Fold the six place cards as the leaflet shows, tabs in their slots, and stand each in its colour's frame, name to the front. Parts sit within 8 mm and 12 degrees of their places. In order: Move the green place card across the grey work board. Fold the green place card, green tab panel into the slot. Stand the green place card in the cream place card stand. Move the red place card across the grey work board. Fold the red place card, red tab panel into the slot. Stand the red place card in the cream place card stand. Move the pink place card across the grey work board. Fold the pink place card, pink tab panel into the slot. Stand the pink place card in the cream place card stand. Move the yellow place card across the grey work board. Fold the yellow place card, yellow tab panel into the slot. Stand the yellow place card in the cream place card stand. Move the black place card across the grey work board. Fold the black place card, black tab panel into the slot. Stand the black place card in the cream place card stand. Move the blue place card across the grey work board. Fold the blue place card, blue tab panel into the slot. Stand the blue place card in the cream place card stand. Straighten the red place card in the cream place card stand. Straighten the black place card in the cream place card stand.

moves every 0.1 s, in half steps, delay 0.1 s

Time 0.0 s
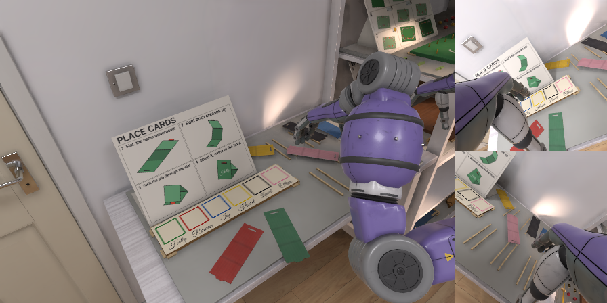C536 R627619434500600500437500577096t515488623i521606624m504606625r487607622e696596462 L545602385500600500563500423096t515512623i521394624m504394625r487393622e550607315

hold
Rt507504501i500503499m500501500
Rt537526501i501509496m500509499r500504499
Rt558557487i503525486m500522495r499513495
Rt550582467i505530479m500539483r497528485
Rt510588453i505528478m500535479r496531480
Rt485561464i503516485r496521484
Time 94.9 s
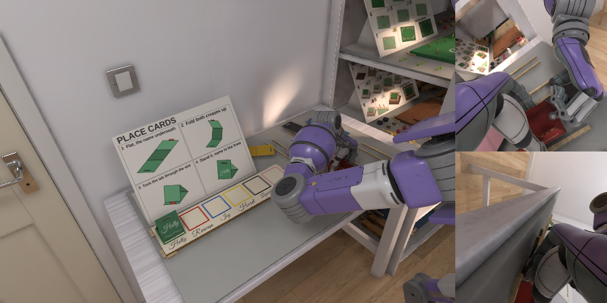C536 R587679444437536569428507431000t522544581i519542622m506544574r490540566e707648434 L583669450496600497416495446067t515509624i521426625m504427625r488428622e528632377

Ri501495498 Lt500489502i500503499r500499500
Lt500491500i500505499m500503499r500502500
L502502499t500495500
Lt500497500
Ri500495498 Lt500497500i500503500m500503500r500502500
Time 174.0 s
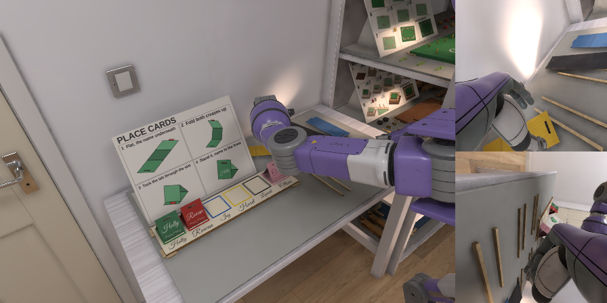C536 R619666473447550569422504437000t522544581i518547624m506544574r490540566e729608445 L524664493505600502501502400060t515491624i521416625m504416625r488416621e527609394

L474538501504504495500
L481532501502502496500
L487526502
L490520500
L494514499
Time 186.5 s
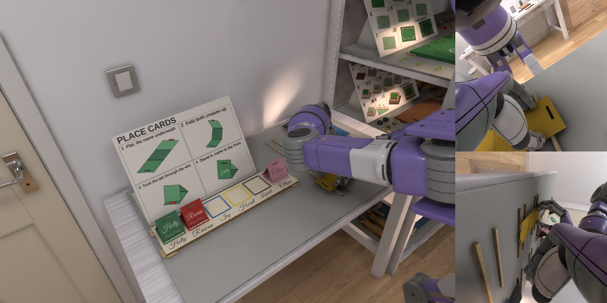C536 R619666472447549569422504437000t522544581i518547624m506544574r490540566e729608445 L571676441496600495447502585048t515484624i521424626m504417625r488425621e536614401

Lt500496500i500499500r500499500
Lt501500500i500496500m500502500r500496500
Lt500504500i500493500m499500500r500492500
Lt500506500i500493500m500499500r500492500
hold
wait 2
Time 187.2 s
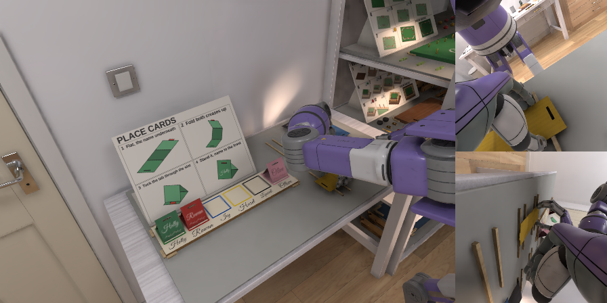C536 R619666472447549569422504437000t522544581i518547624m506544574r490540566e729608445 L571676441496600495447502585058t515489624i521417626m504417625r488416621e536614401

hold
Lt500505500i500495500m500495500r500495500
L500498500t500506500i500494500m500494500r500494500
hold
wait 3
L500494500
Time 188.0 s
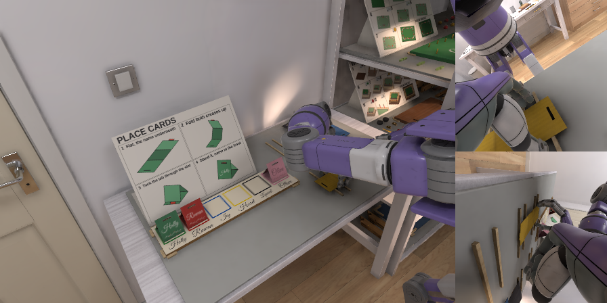C536 R619666473447549569422504437000t522544581i518547624m506544574r490540566e729608445 L571675441496600495447502585070t515495624i521411626m504411625r488410621e536614401

L500488500
L502478499
L502470499500496500500t500501500m500499500r500499500
L501468502500488500500
L502472503501480502500t500502500i500499500m500499500r500499500
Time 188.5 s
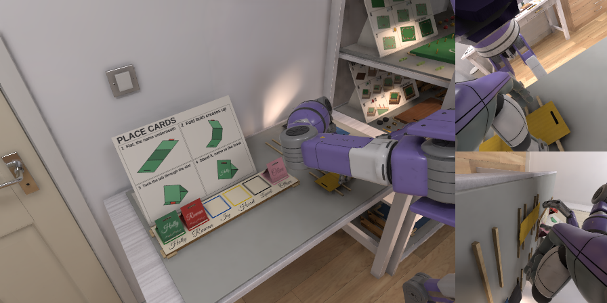C536 R619666473447549569422504437000t522544581i518547624m506544574r490540566e729608445 L571670441496600496445501584070t515496624i521411626m504410625r488410621e534612401

L505480504502474503500m500499500r500499500e486486490
L506484505502470503500i500498500m500498500r500498500
L505486507504468502500t500501500
L505486507504468502500t500502500i500498500
L503486505502466503500m500499500r500499500
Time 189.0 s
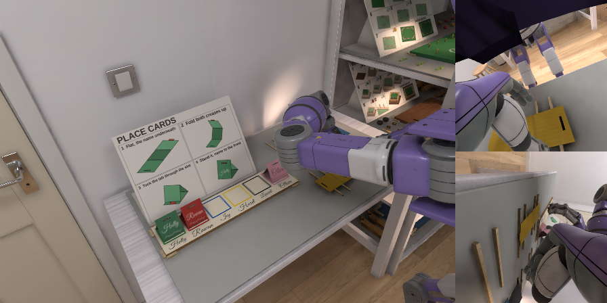C536 R619666473447549569422504437000t522544581i518547624m506544574r490540566e729608445 L572665442494600497425498566074t515498624i521409626m504408625r487408621e531610398

L506486505502468503500i500498500m500498500r500499500
R498502497 L506484505504468502500t500501500r500499500
R497504492 L506484505504468502500t500502500r500498500
R492502481 L505484507504468502500m500499500e484488484
R487502470503500500500 L505486507505468504500i500498500m500499500r500498500
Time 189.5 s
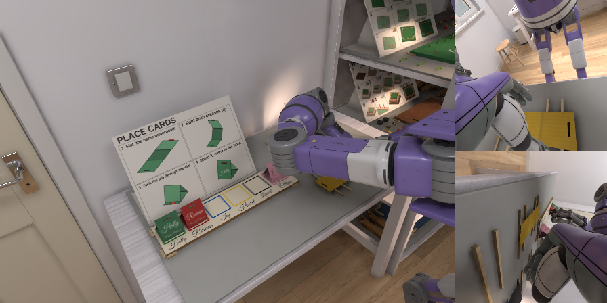C536 R618667471447549569422504437000t522544581i518547624m506544574r490540566e729609444 L574661444492600497409493540079t515500624i521407626m504407625r487406621e526609393

R484504463504498502500 L505486507502468503500m500499500
R481504459 L505486507502468503500t500501500m500498500r500499500
R479502456503498500500 L505486507504468502500r500499500
R478502454506498501500 L506484508504468502500t500502500i500499500m500498500r500498500
R478506454 L506484508505468504500
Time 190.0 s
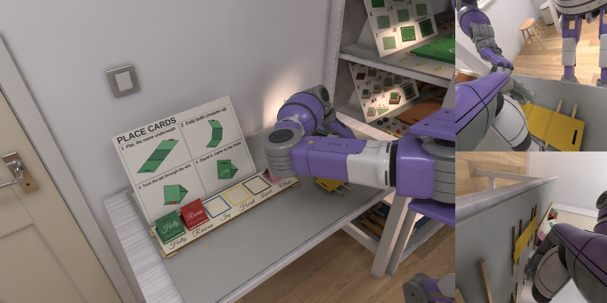C536 R613667461446547570423505436000t522544581i518547624m506544574r490540566e728617442 L575657446489599498401490510082t515502624i521405626m504404625r487404622e523606389

R476508458504498502500 L507484507503468505500t500502500i499498500m500498500r500498500
R468508461504496502500 L507486507502466503500m500499500e490484490
R460508467505494504500 L510488508502468503500t500502500i500497500m500497500r500498500
R453508472505494504500 L520492511500472510500m500498500r500498500
R449510472505494504500 L529498514496474515500t500502500i500498500m500497500r500497500
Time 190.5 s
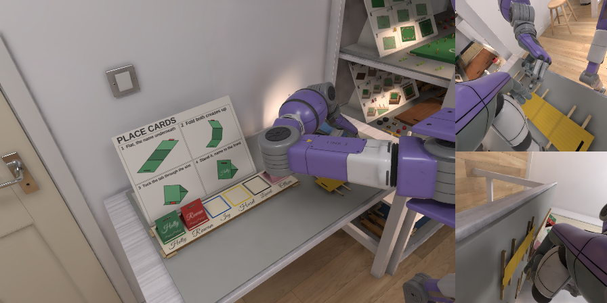C536 R604669450442542570425506434000t522544581i518547624m506544574r490540566e723630438 L577653448485599496403485479088t515505624i521401626m504402625r487401622e520603386

R446510472505494504500 L539504517494474519500t500503500i500498500m500497500r500497500
R447510473505494504500 L543508519492476520500i500498500
R459512483504496502500 L544508521492478520500t501503500i500497500m500497500r500496500
R467514491503496500500 L542506522492476520500r500497500
R476514497 L539506521493478517500t500503499i500497499m500496500r500496500
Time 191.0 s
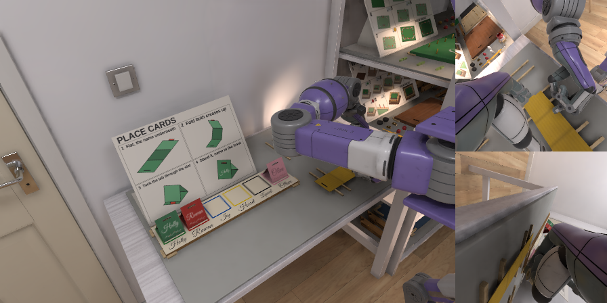C536 R591672444438537569428508431000t522544581i518547624m506544574r490540566e711644436 L587654452470594484415466460096t515509624i521397625m504398626r487397622e528599398

R482516498 L536504521494480516500e546480546
R488510501 L524502513496486512500t500503499
R496506501 L513498508497492507500m500499500
R497502500
hold
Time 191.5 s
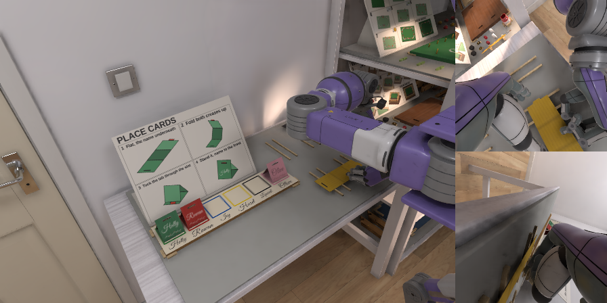C536 R587675444438537569428508431000t522544581i518547624m506544574r490540566e707647436 L594654456462589475426455451096t515512623i521395625m504394626r487393622e538595408

R500500500
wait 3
R500502500
R502504499
R500506497
R500506497
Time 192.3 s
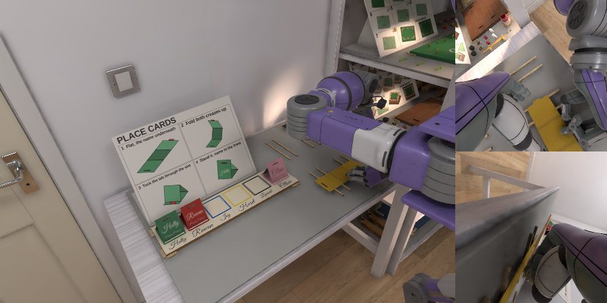C536 R587675444437537569428508431000t522544581i518547624m506544574r490540566e707647436 L594654456462589475426455451096t515512623i521395625m504394626r487393622e538595408

R500506500
R500506500
R500508500
R500506500
R500506500
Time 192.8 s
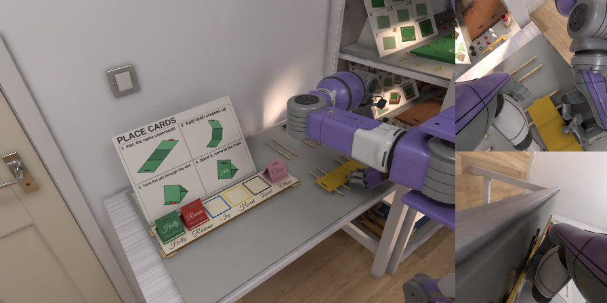C536 R587677443438537569428508431000t522544581i518547624m506544574r490540566e707648435 L594654456462589475426455451096t515512623i521395625m504394626r487393622e538595408

R500508500
R500508500
R500508500
R500508500
R501510502
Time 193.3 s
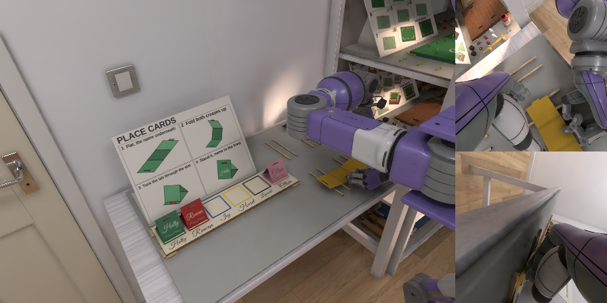C536 R587678443437537569428508431000t522544581i518546624m506544574r490540566e707648434 L594654456462589475426455451096t515512623i521395625m504394626r487393622e538595408

hold
R501508502i499502501
hold
R501508502i499503501
hold
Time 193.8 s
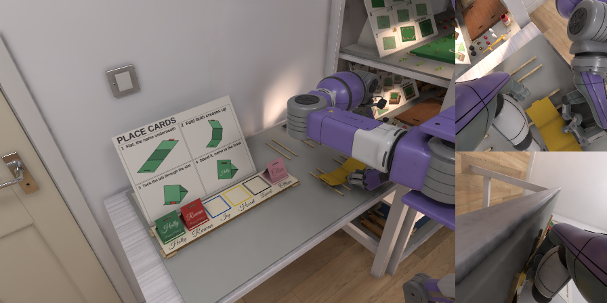C536 R587678443437536569428508431000t522544580i517546624m506544574r490540566e707648434 L594654456462589475426455451096t515512623i521395625m504394626r487393622e538595408

hold
Ri499504501
hold
R500508500
R499508498
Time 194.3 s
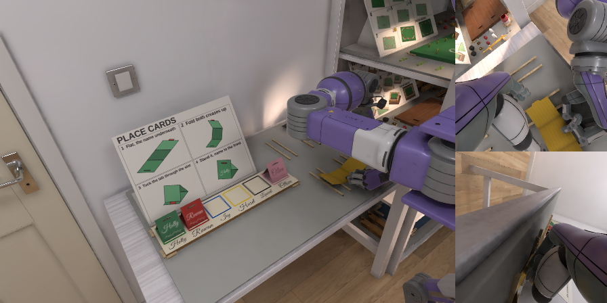C536 R587678443437536569428508431000t522544580i517546624m506544574r490540566e707648434 L594654456462589475426455451096t515512623i521395625m504394626r487393622e538595408

hold
R499508498
Ri499506502
R500508500
hold
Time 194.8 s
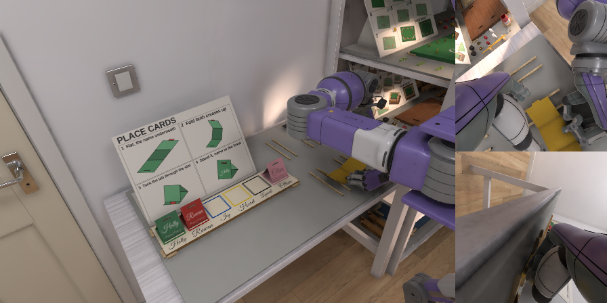C536 R587679443437536569428508431000t522544581i518546624m506544574r490540566e707649434 L594654456462589475426455451096t515512623i521395625m504394626r487393622e538595408

Ri499506502
Ri499507502 Lt500498501i500501501m500502500r500502500
L500504500t500499500i500499500m500500499r501500500
L502508499t500498501i500501501m500502500r500502500
L503520500500500503500r500501500
L504534502498500504500t500497501i500503501r500501500
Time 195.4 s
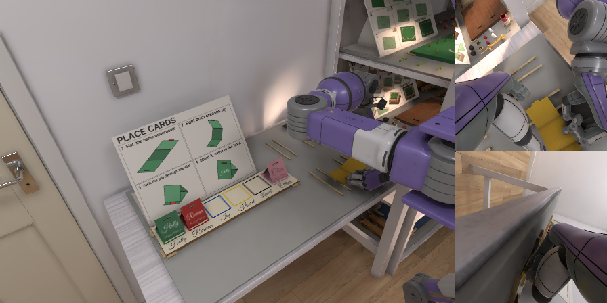C536 R587679443437536569428508431000t522544581i517547624m506544574r490540566e707649434 L594655456462589475426455451096t515511623i521395624m504395625r488394622e538595408

Ri498507502 L502542503498500504500m500502500r500502500
L501542502498500504500
L500538500497500502500r500501500
L498532501497502502500
L494524499500502503500
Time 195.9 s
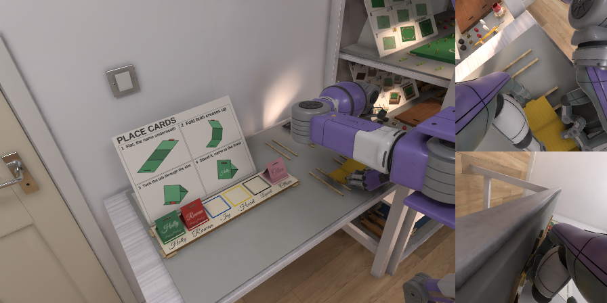C536 R587679443437536569428508431000t522544581i517548624m506544574r490540566e707649434 L595665456459587473427451452095t515508624i521399626m504398625r488397622e542601410

Ri499507502 L492516496
L490506492
L487498492
Ri499506502 L483490493
L482484491
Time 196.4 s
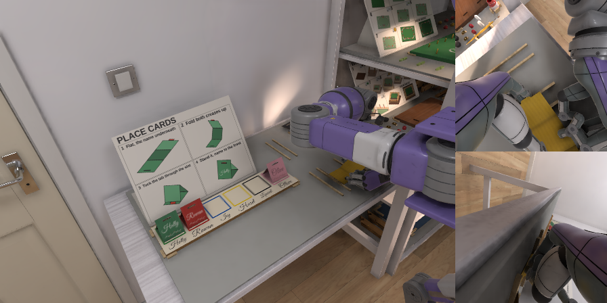C536 R587679443437536569428508431000t522544581i517549625m506544574r490540566e707649434 L593668455458587473427450452096t515508624i521397625m504398625r488397622e540602409

Ri499505501 L483482490499500498500
L482484488500500497500
L482486488502500496500e479486483
L482488488502500496500
Ri499504502 L482490488502500496500
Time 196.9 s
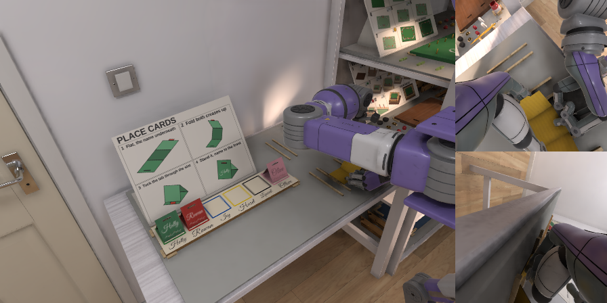C536 R587679443437536569428508431000t522544581i517549624m506544574r490540566e707649434 L588664452460588474426452452096t515508624i521398625m504398625r488397622e535599405

Ri499505502 L481492487504500495500
Ri499503501 L478496486505500494500
L476500487504500492500i500499499
L478504489504500492500
Ri499502501 L479506488506498491500i500498499
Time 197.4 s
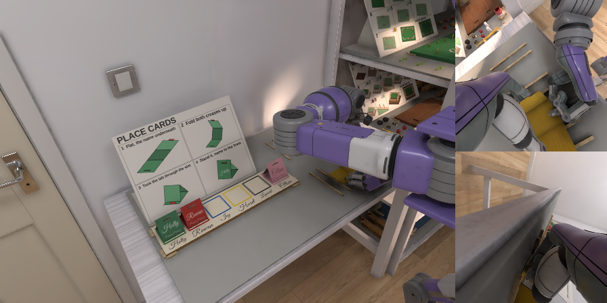C536 R587679443437536569428508431000t522544581i517549625m506544574r490540566e707649433 L584662449464591477424458450095t515508624i521399626m504398625r488397622e528599398

L478508486506500488500i500496498
Ri500501500 L478510486508500487500i500494498
L479512488508500487500i500494497
R500506500 L479516488509500484500i500493497
L480516489510500483500i500494497
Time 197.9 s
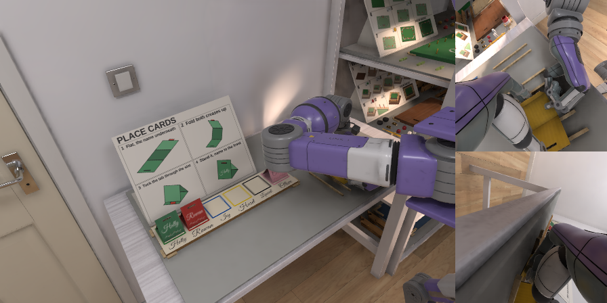C536 R587679443437536569428508431000t522544581i517549624m506544574r490540566e707649433 L578664445475596484420470447095t515508624i521399626m504398625r488397622e521603387

L483516490510500483500i500493497
Ri500499500 L489512495509500489500i500498499
L494506499i501500500
Ri500497499 Li500501500
Ri501495498 Li500498500
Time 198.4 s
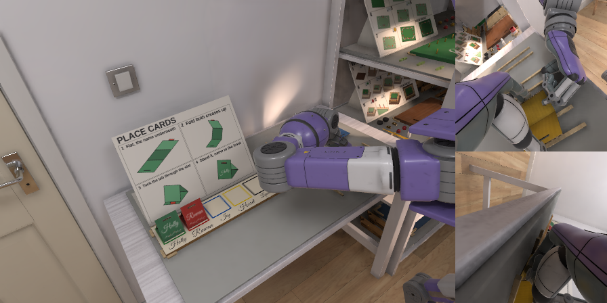C536 R586679443437536569428508431000t522544581i517548624m506544574r490540566e706649434 L575668444487599492418484446096t515508624i521398625m504397625r488397622e517607378

Ri501496498
Ri501496498
L500504500503500493500i501500500
Ri501495499 L498510497508500487500i500501500
L498512497510500483500
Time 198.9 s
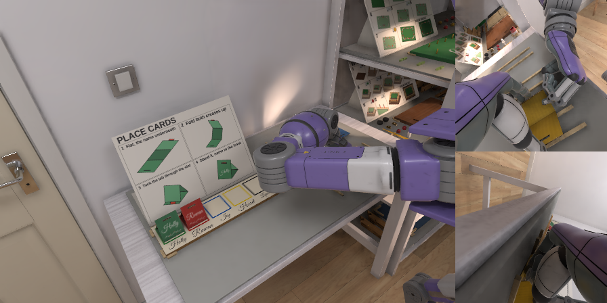C536 R586679443437536569428507431000t522544581i518547623m506544574r490540566e706649434 L575668444488599493417486446096t515508624i521397625m504397625r488397622e517608377

Ri501493497 L500510497510500483500
Ri501495497 L504506502510500486500
Ri501494497 L507500503509500489500e495504486
Ri501494497 L508494504506500491500
Ri501495497 L509490506503500493500
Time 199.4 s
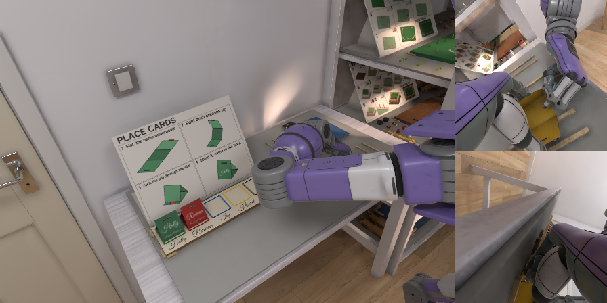C536 R586679443437536569428507431000t521543581i518544623m506544574r490540566e706649434 L576670444501600501416501445096t515508624i521398625m504397625r488397622e515612370

Ri501496498 L513488508
Ri500501500 L515490511
Ri499502501 L516494513498500504500
L519500513494500509500
L518504512494500512500
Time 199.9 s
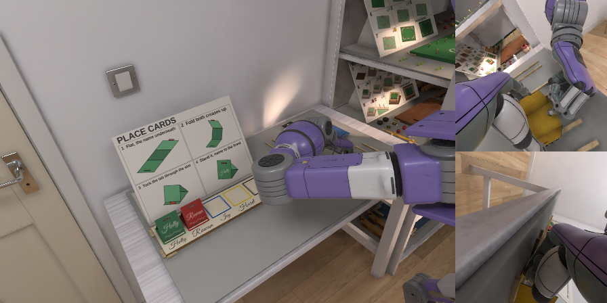C536 R586679443437536569428508431000t522544581i518542622m506544574r490540566e706649434 L579667446504600502417504445096t515510624i521398625m504398625r488397622e516611373

Ri500501500 L516506513494500509500
L512506511495500506500t500498501
L509506506496500505500
hold
Lt501498500
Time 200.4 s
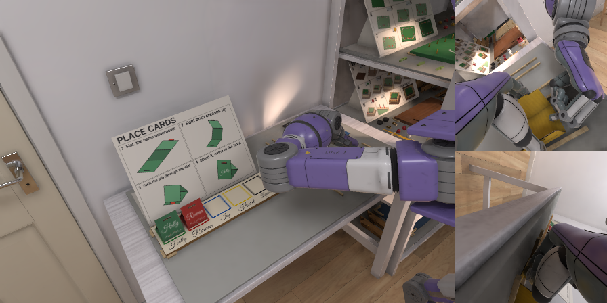C536 R586679443437536569428508431000t522544581i518543622m506544574r490540566e706649434 L583668449496600497417495445096t515510624i521398625m504398625r488397622e519610381

L500502500i500501501
Ri500499500 Lt500499500i500507500m500505500r500505500
Lt500500501
Ri500497499 Li500510500m500510500r500510500
Lt500499500i500499500m501500500r500506500
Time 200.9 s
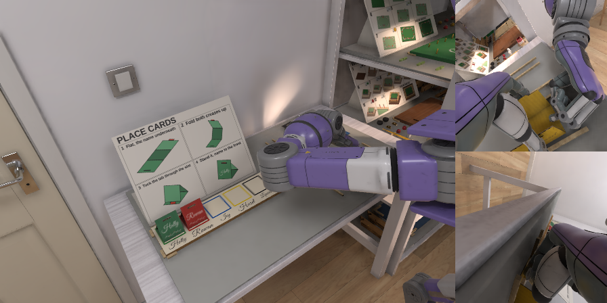C536 R586679443437536569428508431000t522544581i518543622m506544574r490540566e706649434 L583668449496600497417495445090t515508624i521404625m504401625r488401622e519610381

L500502500t500493501i500501501m500501500r500505500
Lt500487502i500504501m500501500r500503500
L498502501t500487502i500507501m500504500
L500502503
L501504502t500494500i500503500m500502500r500502500
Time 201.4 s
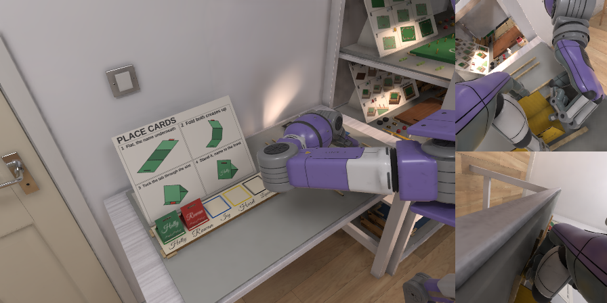C536 R586679443437536569428508431000t522544581i518542622m506544574r490540566e706649434 L583669449496600497417495445075t516497626i521410626m504406625r488409622e519610381

L501504502
L498504501i500502500m500501500
L498504501t500498500i500503500m500502500r500502500
L500504500t500497500m500503500r500502500
L500504500r500502500
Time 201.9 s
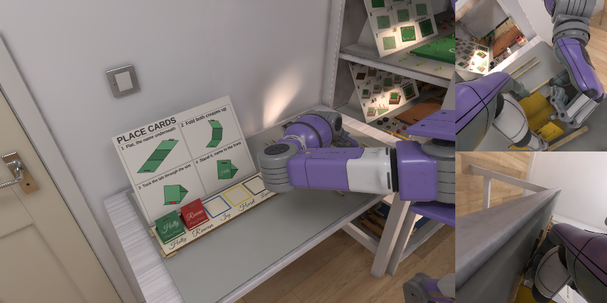C536 R586679443437536569428508431000t522544581i518542622m506544574r490540566e706649434 L583670449496600497417495445066t516491626i521413626m504408625r488411622e519611381

Lt500497499i500502499m500502500r500502500
L500502500i500502499m500502500r500502500
Lt500497499i500503499m500503500r500503500
Ri500499499 Lt500494499i500506500m500506500r500506500
L500500500t500493499i500507500m500507500r500507500
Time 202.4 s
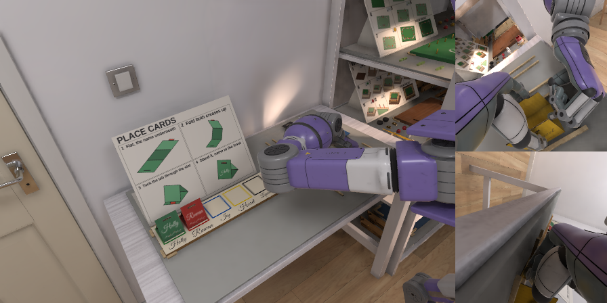C536 R586679443437536569428508431000t522544581i518542622m506544574r490540566e706649434 L583670449496600497417495445059t516488625i521416625m504412625r488414622e519611381

Lt500492499i500508500m500507500r500507500
Lt500491499i500508499m500507499r500508500
Ri500498499 Lt500492499i500508499m500507499r500507500
Ri500497499 Lt500492499i500508499m500507499r500507500
Lt500493499i500507500m500506500r500506500
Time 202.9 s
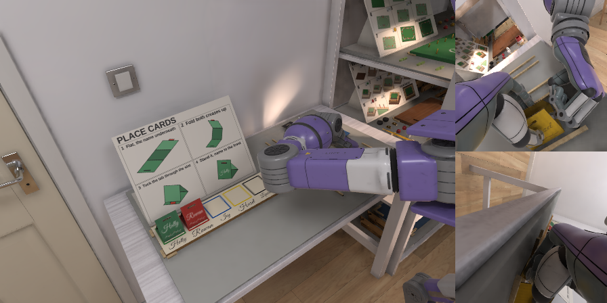C536 R586679443437536569428508431000t522544581i518542622m506544574r490540566e706649434 L583670449496600497417495445038t515478624i521427625m504423625r488426622e519611381

Ri501496498 Lt500494499i500506500m500505500r500505500
Ri501496498 Lt500494499i500505499m500505500r500505500
Lt500494499i500505499m500505500r500505500
Lt500494499i500505499m500504500r500504500
Ri501496498 Lt500498500i500503500r500503500
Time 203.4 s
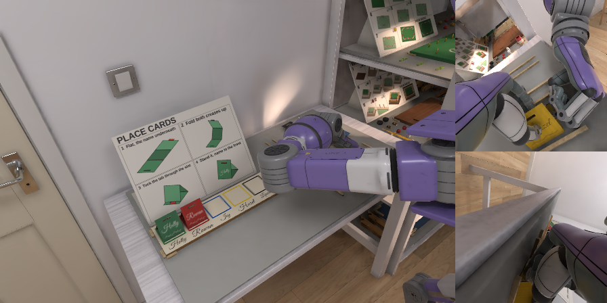C536 R586679443437536569428507431000t522544581i519542622m506544574r490540566e706649434 L583670449496600497417495445022t516470623i521435624m504432624r488434622e519611381

Ri501495498 Lt500500501m500502500r500503500
Lt500502501r500503500
Lr500503500
R504510502499502498500i499496498 Li500501500m500501500r500503500
R504510502i500495497 Lt500501500
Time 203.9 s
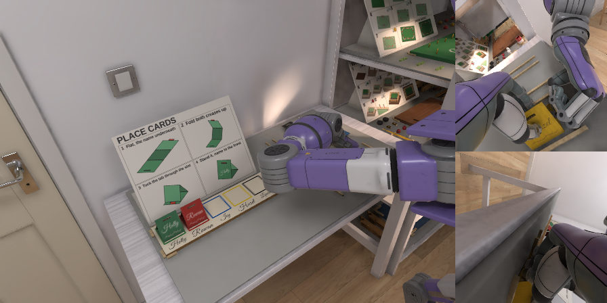C536 R586678443437536569429507430000t522544580i520539621m506544574r490540566e706649434 L583670449496600497417495445019t515470624i521437625m504435625r488439622e519611381

Ri500498499 Lt500501500r500501500
Lt500501500r500501499
Ri500499499
Lt500501501i500500501
Ri500498499 Lm500500501
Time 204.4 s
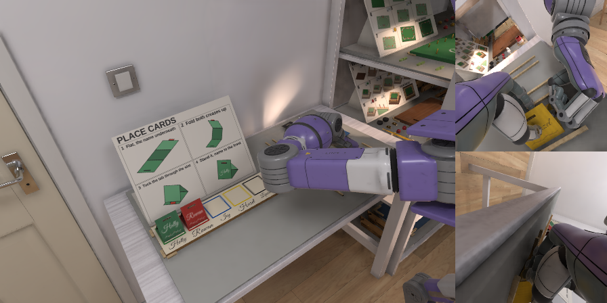C536 R586678443437536569428507431000t521544580i520537620m506544574r490540566e706649433 L583670449496600497416495445020t515471624i521437625m504436624r488440621e519611381

Ri498502501 Lt500501500r500499500
Ri498503501 Li500499500m500499501r500497500
L501500502t500501500i500497500m500497500r500494500
Ri498503502 Lt500501500i500496500r500493500
Li500496500
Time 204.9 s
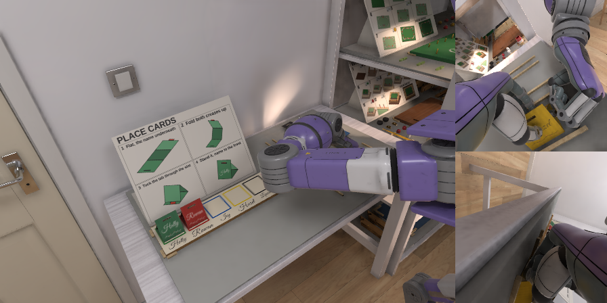C536 R586679443437536569428508431000t521544581i519538620m506544574r490540566e706649433 L583670449496600497417495445023t515473624i521436625m504435626r488437621e519611381

hold
Ri497504501
hold
Ri497504501 Lt500496500i500504500m500504500r500503500
Ri497504501 L501502502i500502500m500501500r500506500
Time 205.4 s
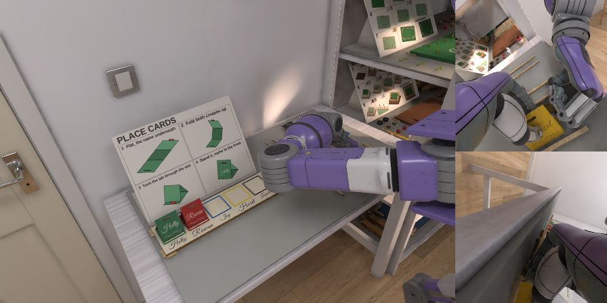C536 R587679443438536569428508431000t521543581i518542622m506544574r490540566e707649433 L583670449496600497417495445027t515474624i521432626m504433625r488432621e519611381

Ri496505501 Lt501492498i500504499m500502499
Ri496505501 Lt501491498i500504499
Ri496506501 L500500500t500495498i500502499
Ri496506501 Lt500495499i500503499m500501500
Ri496507502
Ri495507502 Li500502500
Ri495507502 Lm500501500
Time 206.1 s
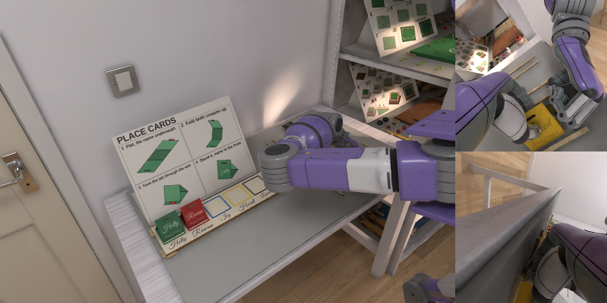C536 R587679443438536569428508431000t521543581i518543623m506544574r490540566e707649433 L584670449495600497417495445020t515470624i521436625m504435625r488438621e519611381

Ri496505501 Lt501494499
Ri495506501 Lm500502500
Ri495506501 Li500503500
L501500502t501493498i500503499
Lm500502499
Li500503499
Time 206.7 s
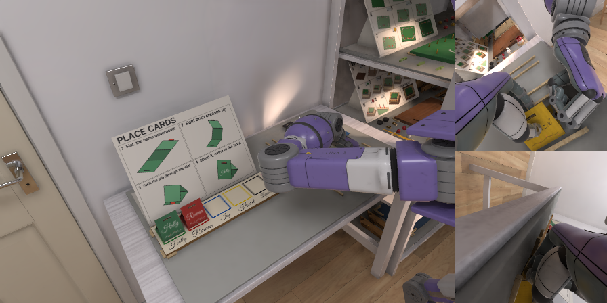C536 R587679443438536569428508431000t521544581i518545624m506544574r490540566e707649433 L584670449496600497417495445017t515469624i521437625m504436625r488438621e520611381

Li500502500
Ri495507502
hold
Ri495508502 Lt500494499
Ri494508502
Ri495508502
Lm500501500
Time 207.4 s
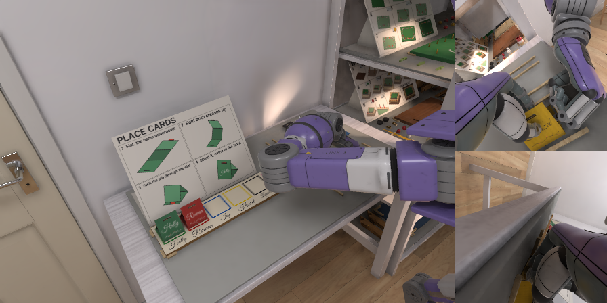C536 R587679443438536569428508431000t522544581i517548625m506544574r490540566e707649433 L584670449496600497417495445016t515468624i521438625m504437624r488438621e520611381

Ri495507501
hold
Ri495507501
Ri495505501 Li500502499
hold
Ri496504501
Ri496503500
Ri496502500 Lm500501500
Ri497501500 L501500502
Ri497500500
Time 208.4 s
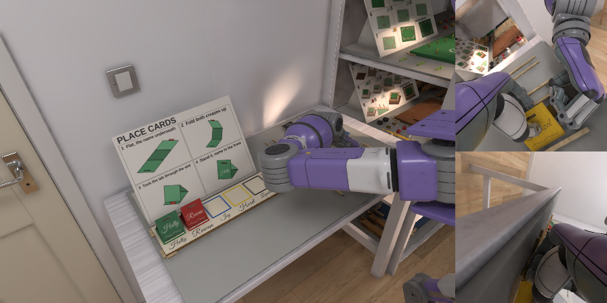C536 R586679443437536569428507431000t522544581i517550625m506544574r490540566e707649433 L584670449496600497417495445015t515468624i521439624m504438625r488438621e520611381

Ri498498499
Ri498498499 Li500501500
Ri496502500
Ri497501500
Ri499495498
Ri500493498
Ri500492497 Lm500501500
Ri499495498
R503504500i500493497
R504500502 L501502502m500502499
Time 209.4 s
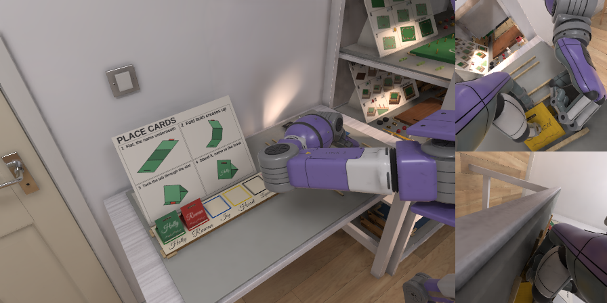C536 R586679443437536569428507431000t522544581i517547624m506544574r490540566e706649433 L584670449496600497417495445015t515468624i521438625m504438625r488438621e520611382

R506498501i501493497
R504494499
R504492495i499500500
R508492490i498506503
R514494488i499507503
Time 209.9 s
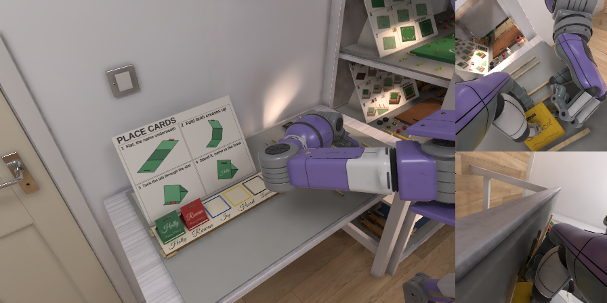C536 R587677442438537569428508431000t522544581i518541622m506544574r490540566e707649433 L584670449496600497417495445015t515468624i521438625m504438625r488438621e520611382

R518494487
R524490493
R532484504
R537482515i500501500 L500500500
R540482523497502500500 L498496501
